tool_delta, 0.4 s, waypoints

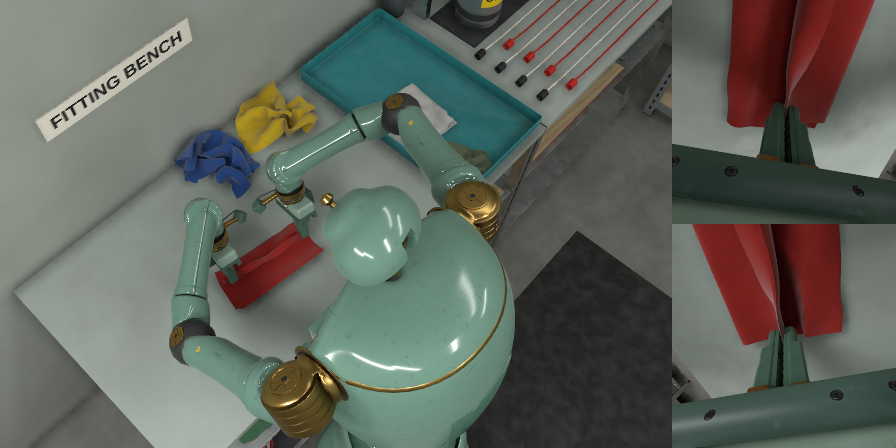R -72 1533 849, 18 95 -26, -58 32 75, 3. L -239 1530 724, 21 95 -24, 56 -32 -76, 3. Base. Camera 2330, 1 87 49, 100 -1 0

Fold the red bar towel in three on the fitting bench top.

R499516511499500501502 L496487514500500499502 B500500500
